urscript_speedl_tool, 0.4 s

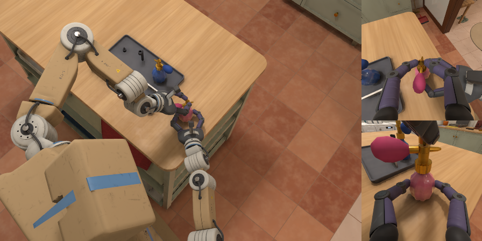R 83 1259 589, -13 34 93, 99 1 14, 47, tips 0 -31 145, 0 32 146. L 80 1168 592, 67 64 37, 48 0 -88, 10, tips 0 12 146, 0 -14 146. Base. Camera 1298, 5 91 41, 100 -5 0

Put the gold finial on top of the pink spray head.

speedl(in_tool([0.000, 0.000, 0.000, 0.00, 0.00, 0.00]), a=5) # right
rq_move(190) # right
set_thumb([0.000, 0.000, 0.000]) # right
set_index([0.000, 0.000, 0.000]) # right
speedl(in_tool([0.010, -0.002, -0.001, 0.00, -0.72, -0.09]), a=5) # left
rq_move(216) # left
set_thumb([0.000, 0.019, 0.003]) # left
set_index([0.000, -0.027, 0.005]) # left
set_base([0.000, 0.000, 0.000])
